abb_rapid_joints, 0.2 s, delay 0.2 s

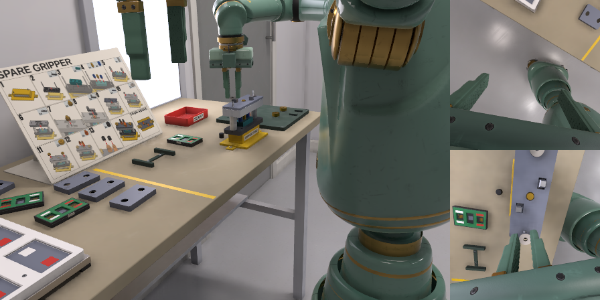R joints 100 62 -91 127 -125 109 -65, 400 -254 142, 0 -1 -100, -100 -9 0, 18. L joints 16 131 11 125 162 -95 62, 338 334 323, 0 0 -100, 0 -100 0, 110. Torso joints 285. Base. Camera 118 826 400, 26 -90 -35, -96 -26 -4
T_ROB_R: MoveAbsJ [100.2,61.7,-91.1,127.1,-125.3,109.1,-64.7], vmax, fine, tool0;
T_ROB_R: g_MoveTo 17.6;
T_ROB_L: MoveAbsJ [15.8,131.2,10.8,125.4,162.2,-95.4,61.9], vmax, fine, tool0;
T_ROB_L: g_MoveTo 110.0;
Set_torso [284.9];
Set_base [0.0,0.0,0.0];

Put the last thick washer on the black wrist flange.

T_ROB_R: MoveAbsJ [99.1,61.8,-91.5,127.1,-126.0,108.0,-64.3], vmax, fine, tool0;
T_ROB_R: g_MoveTo 7.7;
Set_base [0.0,0.1,0.0];
